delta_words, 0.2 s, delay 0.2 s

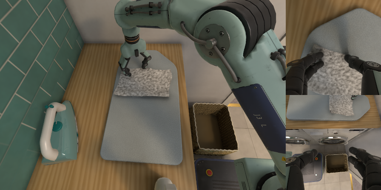R 365 446 308, -40 91 12, 17 -5 98, 95, tips 0 -60 177, 15 58 179, -15 58 178. L -64 561 492, -1 100 0, 92 1 40, 62, tips 0 45 177, 15 -39 178, -15 -41 178. Camera 604, -4 86 51, 100 5 0

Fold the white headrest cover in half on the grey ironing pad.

R left 1 tipaway 0 open 1t500500500i500500500m500500500 L left 1 down 4 near 1 tipaway 0 open 21t500508500i500484500m500489500
